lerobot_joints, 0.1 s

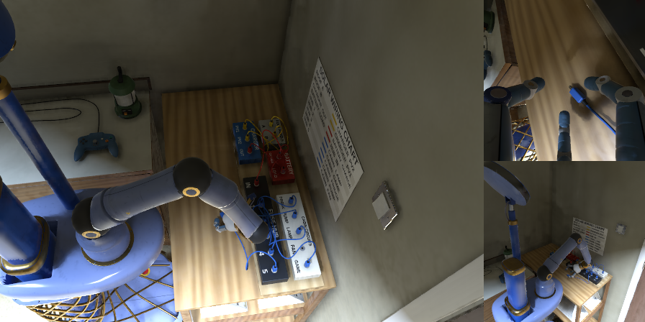R joints 3 50 -6 104 -133 -66 -159, 437 102 828, -30 66 -69, 30 -62 -73, 64, tips 0 -40 146, 35 20 146, -34 20 147. Torso joints 528. Base. Camera 350 -536 2098, 12 55 -83, 99 -15 4
{"j1.pos": 3.3, "j2.pos": 50.4, "j3.pos": -6.0, "j4.pos": 103.5, "j5.pos": -133.0, "j6.pos": -66.3, "j7.pos": -158.9, "grip.pos": 45, "thumb_x.pos": 0.0, "thumb_y.pos": -39.6, "thumb_z.pos": 146.2, "index_x.pos": 35.1, "index_y.pos": 19.9, "index_z.pos": 146.3, "middle_x.pos": -34.4, "middle_y.pos": 19.9, "middle_z.pos": 146.7, "t1.pos": 527.6, "forward.pos": 0.0, "left.pos": 0.0, "turn_left.pos": 0.0}

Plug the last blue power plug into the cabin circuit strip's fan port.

{"j1.pos": 3.2, "j2.pos": 52.5, "j3.pos": -5.9, "j4.pos": 100.8, "j5.pos": -134.6, "j6.pos": -68.3, "j7.pos": -159.1, "grip.pos": 31, "thumb_x.pos": 0.0, "thumb_y.pos": -28.6, "thumb_z.pos": 146.2, "index_x.pos": 25.1, "index_y.pos": 13.9, "index_z.pos": 146.3, "middle_x.pos": -24.4, "middle_y.pos": 13.9, "middle_z.pos": 146.7, "t1.pos": 527.6, "forward.pos": 0.1, "left.pos": 0.0, "turn_left.pos": 0.0}
